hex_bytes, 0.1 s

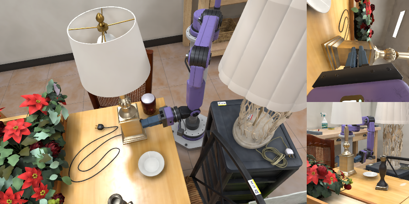R -99 743 494, -97 8 -23, -3 -98 -21, 10. Camera 847, -6 77 63, 100 8 0

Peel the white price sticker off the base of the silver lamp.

7FC809803851807867E4A
